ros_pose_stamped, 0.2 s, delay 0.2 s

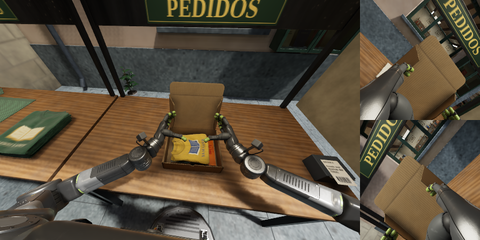R 444 -80 1056, 36 93 0, 93 -36 0, 96, tips 15 -36 106, 21 130 107, 4 128 109, -13 133 103, -31 125 83. L 439 44 1055, 41 -91 0, -91 -41 0, 96, tips 15 36 106, 21 -129 107, 4 -127 110, -12 -133 102, -31 -125 83. Base. Camera 72 9 1463, 69 8 -72, 11 -99 0
right_pose: {position: {x: 0.4437, y: -0.0803, z: 1.0560}, orientation: {x: -0.583, y: -0.401, z: -0.582, w: 0.401}}
right_gripper: {position: 0.0960}
right_thumb: {thumb_x: 0.0152, thumb_y: -0.0361, thumb_z: 0.1059}
right_index: {index_x: 0.0212, index_y: 0.1299, index_z: 0.1070}
right_middle: {middle_x: 0.0042, middle_y: 0.1283, middle_z: 0.1092}
right_ring: {ring_x: -0.0126, ring_y: 0.1329, ring_z: 0.1031}
right_little: {little_x: -0.0308, little_y: 0.1255, little_z: 0.0828}
left_pose: {position: {x: 0.4391, y: 0.0442, z: 1.0550}, orientation: {x: 0.595, y: -0.385, z: 0.593, w: 0.382}}
left_gripper: {position: 0.0960}
left_thumb: {thumb_x: 0.0146, thumb_y: 0.0362, thumb_z: 0.1062}
left_index: {index_x: 0.0212, index_y: -0.1292, index_z: 0.1070}
left_middle: {middle_x: 0.0038, middle_y: -0.1273, middle_z: 0.1097}
left_ring: {ring_x: -0.0118, ring_y: -0.1328, ring_z: 0.1024}
left_little: {little_x: -0.0308, little_y: -0.1251, little_z: 0.0830}
base: {forward: 0.0000, left: 0.0000, turn_left: 0.000}

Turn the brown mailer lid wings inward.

right_pose: {position: {x: 0.4415, y: -0.0871, z: 1.0562}, orientation: {x: -0.580, y: -0.404, z: -0.581, w: 0.404}}
right_thumb: {thumb_x: 0.0157, thumb_y: -0.0366, thumb_z: 0.1057}
right_index: {index_x: 0.0211, index_y: 0.1301, index_z: 0.1069}
right_middle: {middle_x: 0.0042, middle_y: 0.1298, middle_z: 0.1087}
right_ring: {ring_x: -0.0126, ring_y: 0.1295, ring_z: 0.1053}
right_little: {little_x: -0.0305, little_y: 0.1256, little_z: 0.0830}
left_pose: {position: {x: 0.4376, y: 0.0519, z: 1.0557}, orientation: {x: 0.591, y: -0.389, z: 0.591, w: 0.388}}
left_gripper: {position: 0.0957}
left_thumb: {thumb_x: 0.0147, thumb_y: 0.0364, thumb_z: 0.1060}
left_index: {index_x: 0.0214, index_y: -0.1292, index_z: 0.1070}
left_middle: {middle_x: 0.0038, middle_y: -0.1297, middle_z: 0.1084}
left_ring: {ring_x: -0.0132, ring_y: -0.1296, ring_z: 0.1058}
left_little: {little_x: -0.0309, little_y: -0.1257, little_z: 0.0835}
base: {forward: -0.0001, left: -0.0001, turn_left: 0.000}
